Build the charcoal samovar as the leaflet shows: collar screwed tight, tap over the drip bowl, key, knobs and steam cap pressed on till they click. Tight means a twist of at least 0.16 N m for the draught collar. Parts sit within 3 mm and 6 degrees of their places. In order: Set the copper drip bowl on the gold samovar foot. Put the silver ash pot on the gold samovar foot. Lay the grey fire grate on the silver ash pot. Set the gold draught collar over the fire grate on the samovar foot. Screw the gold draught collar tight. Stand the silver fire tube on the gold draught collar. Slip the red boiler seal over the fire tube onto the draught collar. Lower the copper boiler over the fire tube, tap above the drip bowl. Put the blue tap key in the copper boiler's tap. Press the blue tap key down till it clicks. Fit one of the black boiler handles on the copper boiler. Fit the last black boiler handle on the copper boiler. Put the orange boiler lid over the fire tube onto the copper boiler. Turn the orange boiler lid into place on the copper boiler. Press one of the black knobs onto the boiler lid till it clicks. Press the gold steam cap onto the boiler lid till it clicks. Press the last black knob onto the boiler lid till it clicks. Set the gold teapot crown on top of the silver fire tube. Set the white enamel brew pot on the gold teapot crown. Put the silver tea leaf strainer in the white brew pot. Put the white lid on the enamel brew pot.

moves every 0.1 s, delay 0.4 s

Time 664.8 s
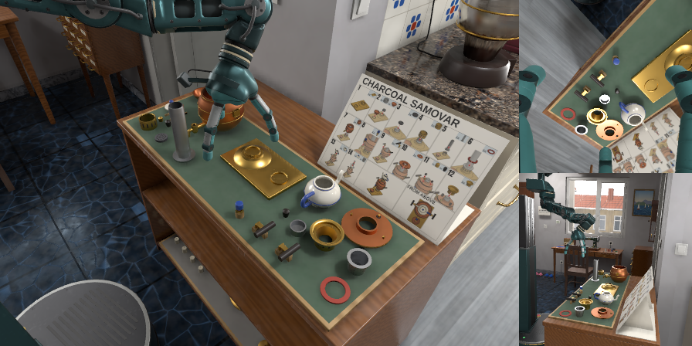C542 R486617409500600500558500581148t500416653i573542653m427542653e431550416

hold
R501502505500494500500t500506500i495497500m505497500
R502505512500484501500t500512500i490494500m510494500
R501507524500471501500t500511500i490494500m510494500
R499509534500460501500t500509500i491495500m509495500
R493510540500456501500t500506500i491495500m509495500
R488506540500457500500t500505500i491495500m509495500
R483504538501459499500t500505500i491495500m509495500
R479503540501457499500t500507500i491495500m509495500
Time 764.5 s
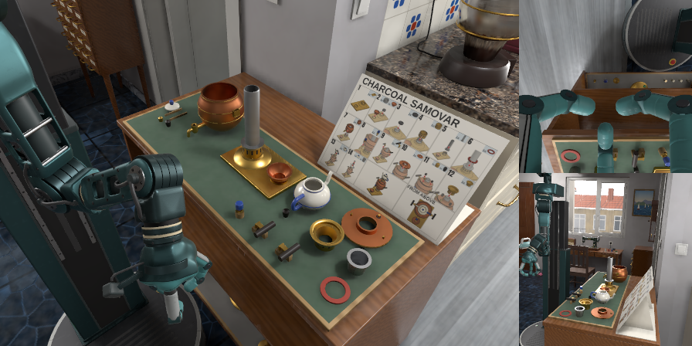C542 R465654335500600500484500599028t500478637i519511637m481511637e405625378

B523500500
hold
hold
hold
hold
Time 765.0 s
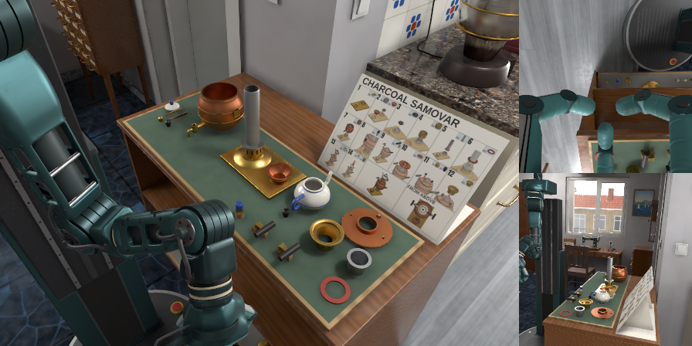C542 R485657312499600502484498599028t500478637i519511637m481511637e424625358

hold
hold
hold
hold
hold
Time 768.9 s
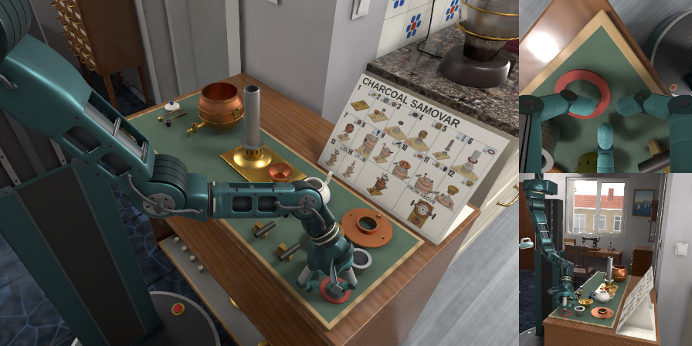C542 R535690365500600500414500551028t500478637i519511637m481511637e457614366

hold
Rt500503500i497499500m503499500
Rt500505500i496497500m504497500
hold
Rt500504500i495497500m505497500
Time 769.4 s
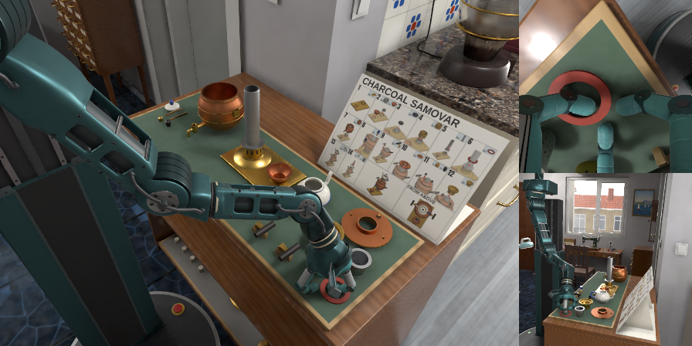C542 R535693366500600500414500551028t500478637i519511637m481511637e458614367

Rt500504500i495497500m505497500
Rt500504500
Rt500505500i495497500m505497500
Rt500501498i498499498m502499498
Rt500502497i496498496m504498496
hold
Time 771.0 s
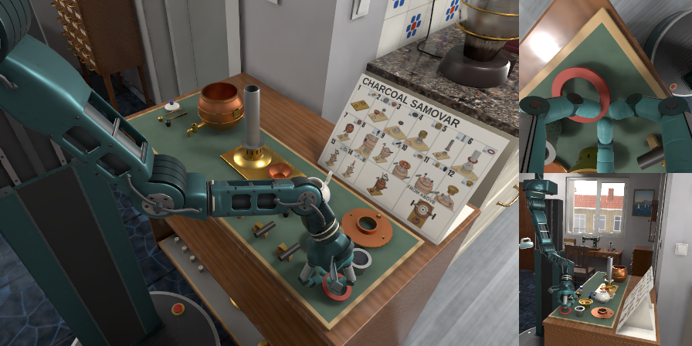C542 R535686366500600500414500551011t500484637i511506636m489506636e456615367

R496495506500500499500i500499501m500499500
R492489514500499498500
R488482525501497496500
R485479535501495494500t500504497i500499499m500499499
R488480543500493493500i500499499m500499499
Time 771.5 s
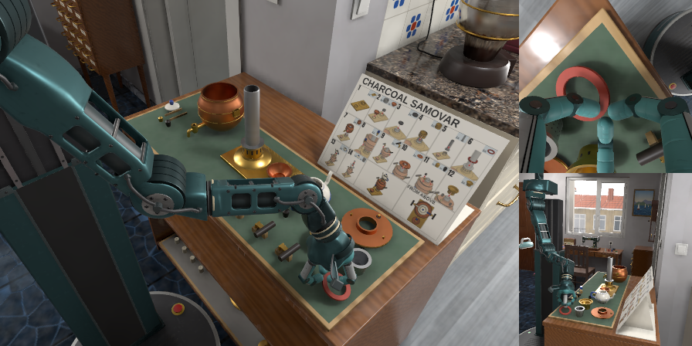C542 R535685366500600500414500551011t500484637i511506635m489506636e455615367

R493484548500492494500t500503497i500499499m500498499
R496488550500490494500i500498500m500498500
R497492551500489494500i500498500m500498500
R497494552500489494500i500498500m500498500
R498494552500489493500t500504498i500498500m500498500
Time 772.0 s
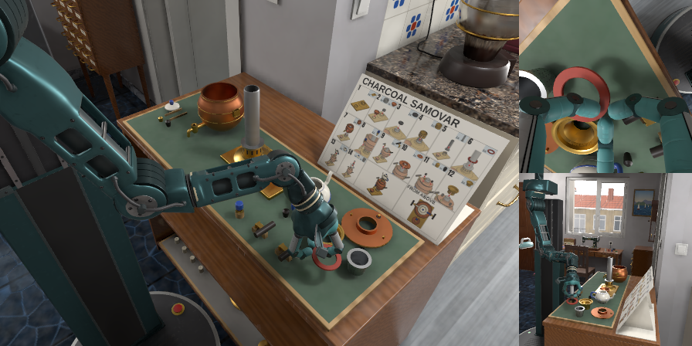C542 R529677381509600501411508545011t500484637i511506636m489506636e445619370

R497495551499489493500i500498500m500498500
R498496549499490494500i500498500m500498500
R499497543499491495500i500498499m501498499
R499498534499493496500i500498499m501498498
R499499525499495497500i500498499m501498498
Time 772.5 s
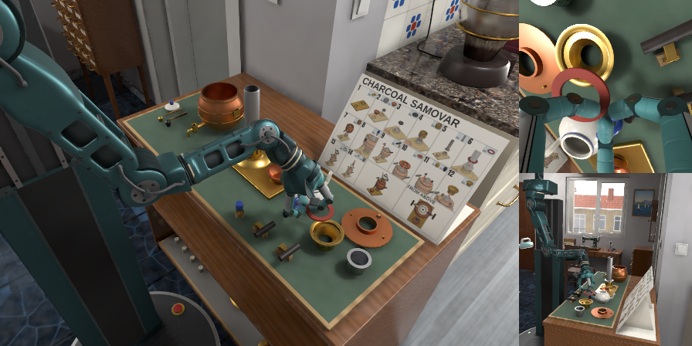C542 R528672409521598503405519526011t500484637i511506636m489507636e443619378

R499499515500497498500i500498499m501498499
R499500507i500498499m500498499
Ri500498499m500498499
R500500500500499500500i500498499m500498499
Ri500498500m500498500
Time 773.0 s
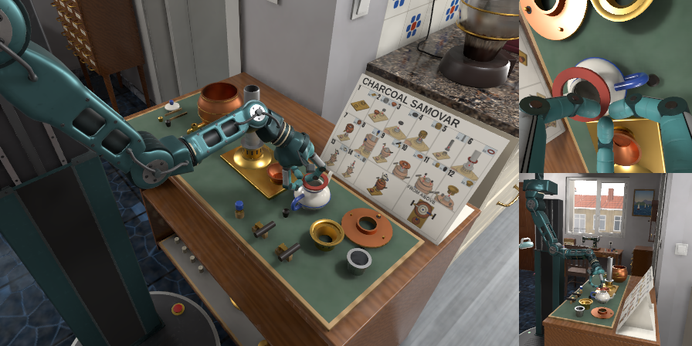C542 R528670430529596503405528511011t500484637i511507636m489506636e444616387

Ri500498500m500498500
R500501500i500498500m500498500
R500506500500500504500i499498500m501498499
R501510500501500507500t500503497i499498499m501498499
R501510500501500506500i499498499m501498499
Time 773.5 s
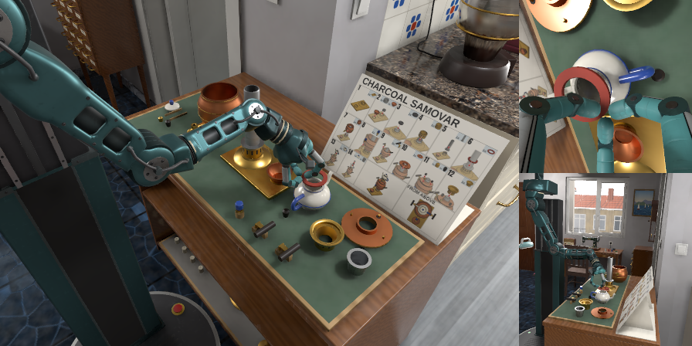C542 R528670431529595504405529510011t500485637i512507636m489507636e444616387

R501509500i499498499m501498499
R500505500i499498499m501498499
Ri499498499m501498499
Ri499498499m500498499
Ri499498499m500498499
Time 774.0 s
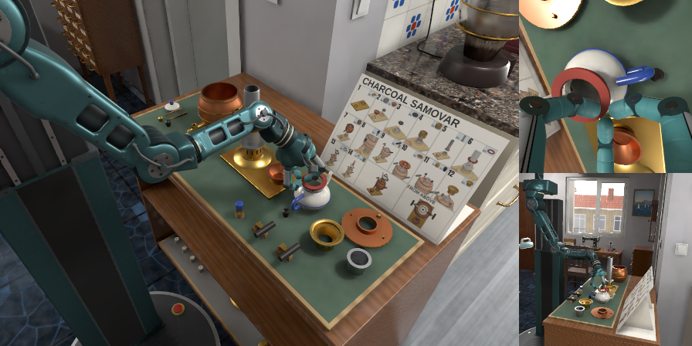C542 R528674432523597505403522510011t500484636i512507636m489507636e447614388

Rt500503498i500498499m500498499
Rt500501500i500499500m500499500
Rt500499500i501500500m499500500
Rt500498500i501501500m499501500
Rt500497500i502501500m498501500
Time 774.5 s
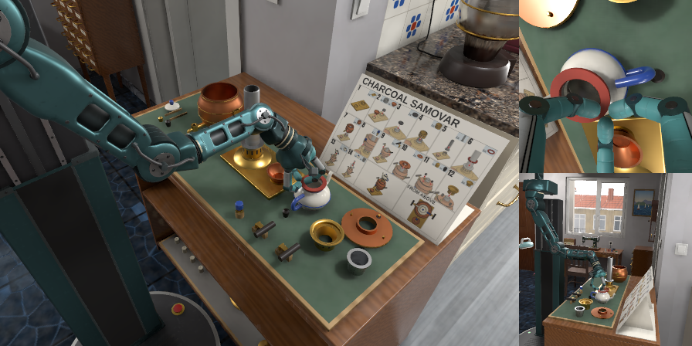C542 R528675432522597505403522510011t500484636i511507636m489507636e447614389

Rt500495500i506503500m494503500
Rt500494500i508504500m492504500
hold
hold
hold
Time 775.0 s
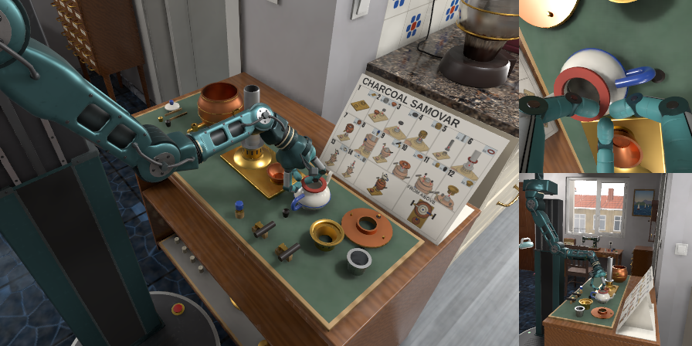C542 R528675432522597505403522510014t500483636i512507636m488507636e447614389

R500498500
R500493500
R501487499499500502500
R503485498497500510500
R505485497496500517500
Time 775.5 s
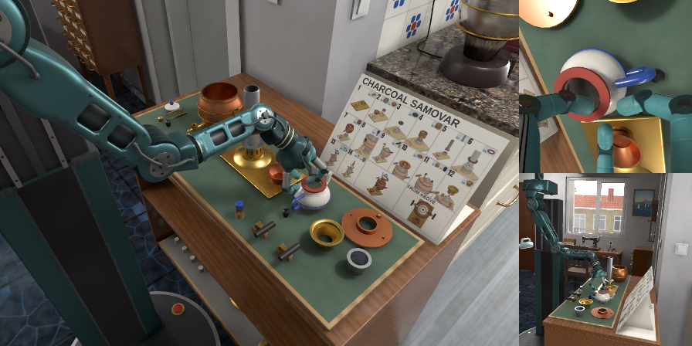C542 R528675432522597505403522510029t500477636i520511636m480511636e447614389

R507488495497500515500
R508491492498500510500
R508493489
R509494489
R506497492
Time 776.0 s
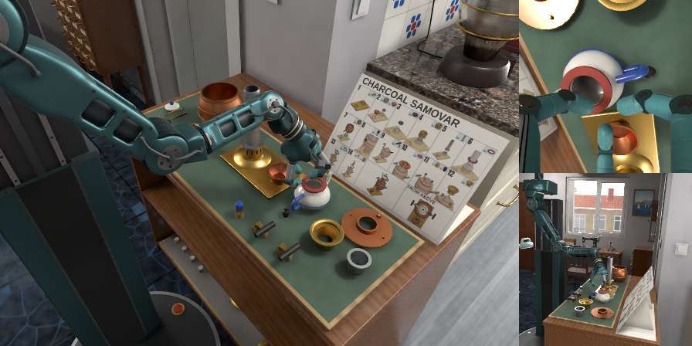C542 R528669431509600502401509509030t500477636i520512636m480512636e453610391

hold
hold
hold
hold
Rt500497500i502501500m497501500
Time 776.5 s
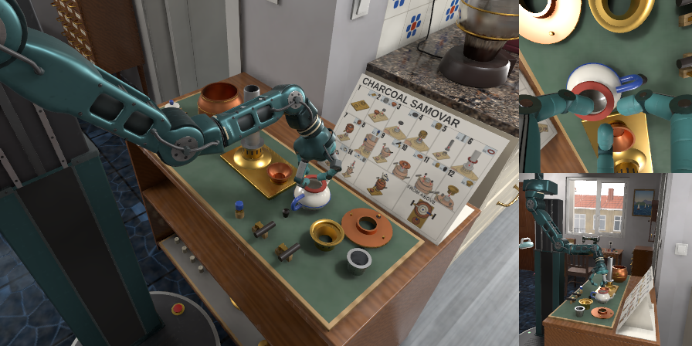C542 R532666426501600500400501509030t500477636i520512636m480512636e459606391

Rt500492500i507504500m493504500
Rt500489505i512507507m488507507
Rt500486512i512507512m486508514
Rt500483515i513507513m484509515
Rt500482511i516509510m484509510
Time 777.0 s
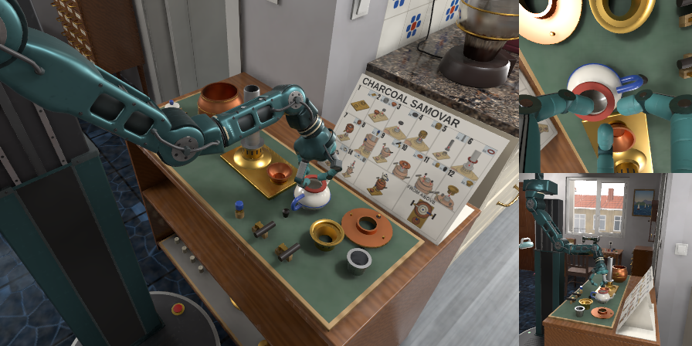C542 R532666426501600500400501509031t500476636i520512636m480512636e459606391

Rt500487505
Rt500493501
R500499500m498501500
hold
hold
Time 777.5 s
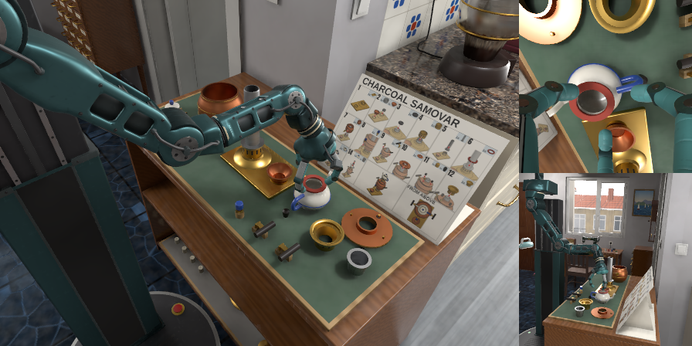C542 R532666426501600500400501509076t500454652i539522650m459524652e459606391

hold
R500508500
R500516500500500501500
R500518500
R501513500
R500507499
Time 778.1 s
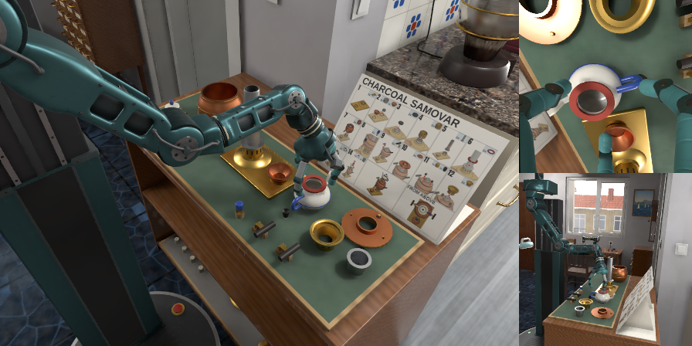C542 R532666426501600500400501509090t500447653i546527653m453527653e459606391

hold
hold
hold
Rt500503500i498499500m502499500
Rt500508500i493496500m507496500
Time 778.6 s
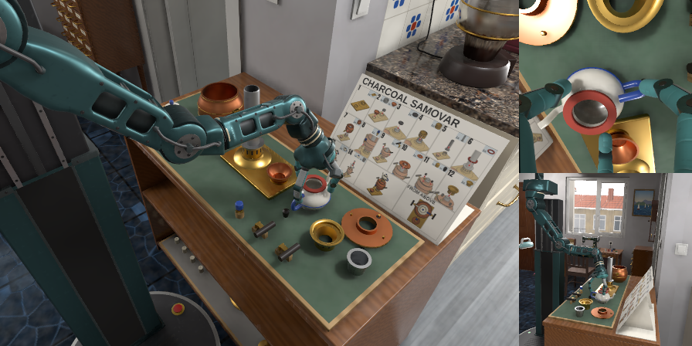C542 R532673426500600500400500509090t500447653i546527653m453527653e460605392

Rt500502500i499499500m501499500
Rt500504499i495497499m505497499
Rt500502500i498499500m502499500
Rt500505500i496498500m504497500
Rt500505498i496498498m504498498
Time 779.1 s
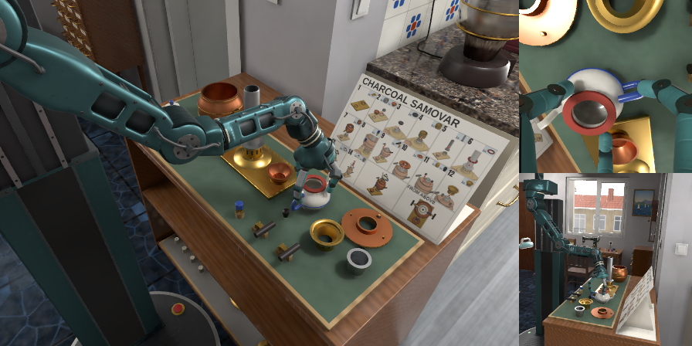C542 R532673426500600500400500509082t500451653i543525653m457525653e460606392

Rt500501499i498499499m502499499
Rt500503500i497498500m504497500
hold
Rt500506498i495497499m507496499
Rt500506498m507496499
R500499500
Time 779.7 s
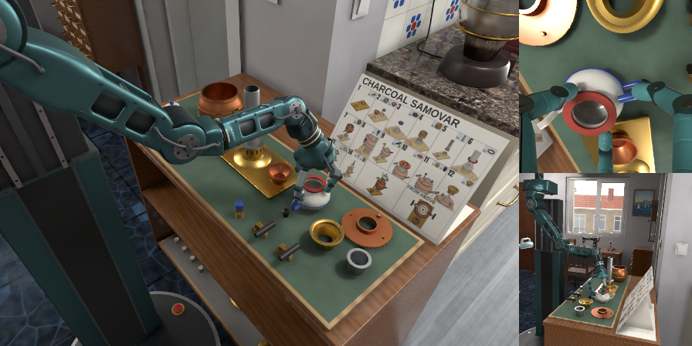C542 R532673426500600500400500509074t500454651i538522651m460523652e460606392

R500492500
R500485500
R500483500
R499486500
R500492500
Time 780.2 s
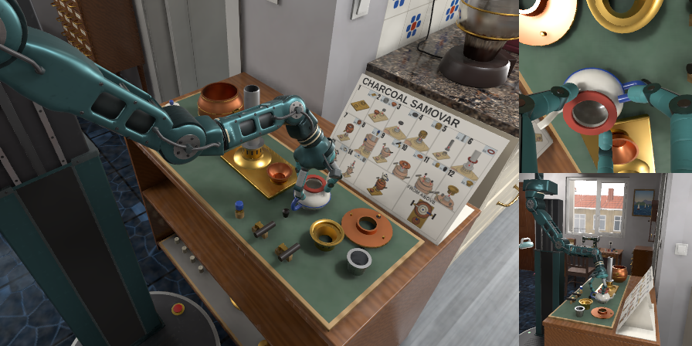C542 R532672426500600500400500509069t500455651i533519650m460523652e460606392

hold
hold
R500500500
R500498500500501500500
R502489496500505500500
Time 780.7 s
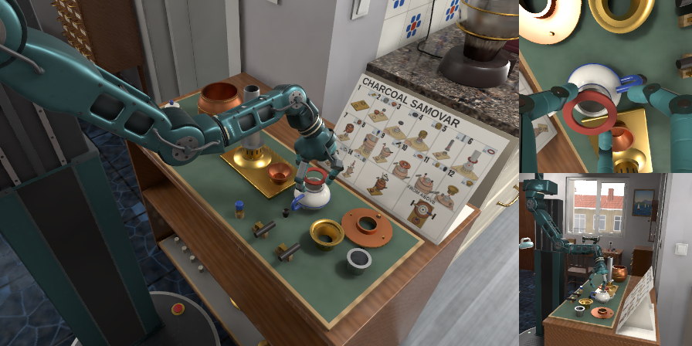C542 R532666426500600500400500509069t500455651i533519650m460523652e460606391

R506478492500510500500
R510465487500516500500
R513455482500520500500
R515449480500523500500
R515446480500524500500
R515445480500525501500
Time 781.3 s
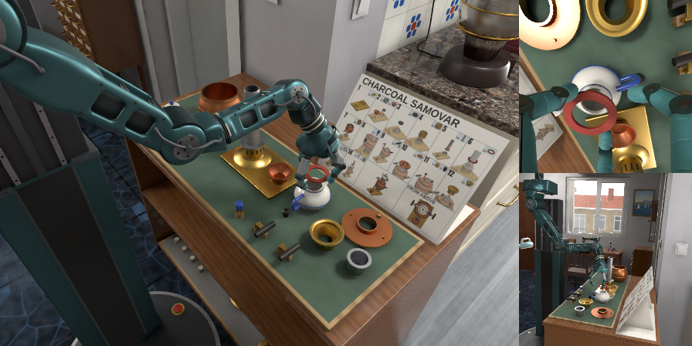C542 R534661424500600500401500517069t500455651i533519650m460523652e461605391

R514447480500524501500
R513453482499521501500
R511460485499518501500
R508471489500513501500
R504482493500508500500
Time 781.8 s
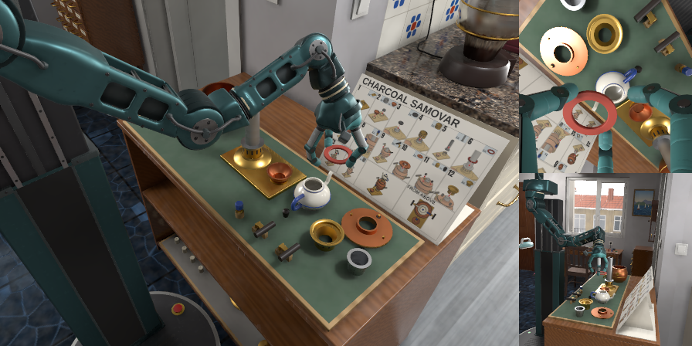C542 R541634414500600501417500556069t500455651i533519650m460523652e471596393

R502491496499504500500
hold
hold
hold
B498500500
